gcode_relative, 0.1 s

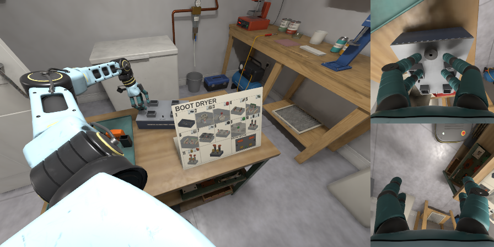R 382 -259 314, 0 0 -100, 0 100 0, 112, tips 19 -66 131, 19 66 131, -19 66 131, -19 -66 131. L 385 616 112, 15 -21 -97, 81 59 0, 39, tips 19 27 131, 19 -28 131, -19 -27 131, -19 27 131. Base. Head 42 48. Camera 111 54 603, 49 45 -75, 67 -74 0

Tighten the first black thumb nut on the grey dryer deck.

T2 G91 G1 X1.1 Y0.6 Z0.2 A0.2 B-0.2 C4.0 S38.8
